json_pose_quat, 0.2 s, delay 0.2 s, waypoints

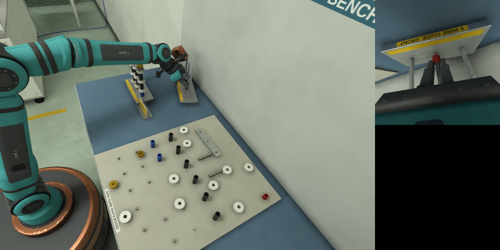R 895 -52 51, 54 -32 -78, 51 86 0, 16. Base. Camera 304 -654 701, 48 45 -75, 76 -64 10
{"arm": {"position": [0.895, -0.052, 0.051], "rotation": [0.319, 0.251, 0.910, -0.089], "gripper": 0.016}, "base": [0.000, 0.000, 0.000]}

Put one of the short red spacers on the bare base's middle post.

{"arm": {"position": [0.877, -0.050, 0.052], "rotation": [0.319, 0.249, 0.910, -0.088], "gripper": 0.001}, "base": [0.001, 0.001, 0.000]}
